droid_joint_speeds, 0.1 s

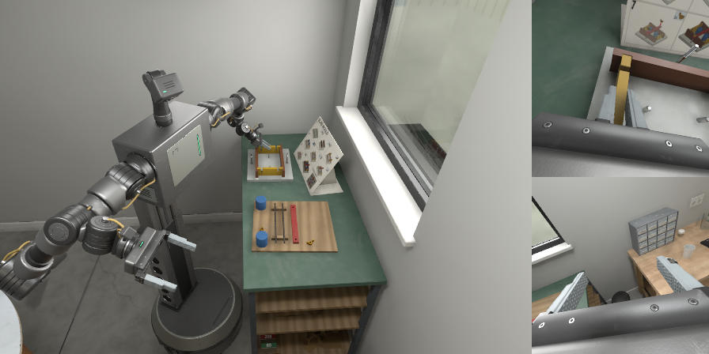R joints -27 79 74 133 -65 -5 -65, 460 -474 556, 93 21 -31, 21 -98 -1, 110. L joints -1 81 -122 68 74 -21 -57, 133 782 66, 69 34 -64, 44 -90 0, 15. Torso joints 927. Base. Camera 853 -840 1229, -33 71 -62, 91 42 0

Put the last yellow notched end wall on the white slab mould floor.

[0.00, 0.01, 0.00, 0.00, 0.00, -0.01, 0.01, 0.00, 0.05, 0.03, 0.01, 0.04, -0.11, 0.05, 0.00, 0.74, 0.000, 0.000, 0.000, 0.00]
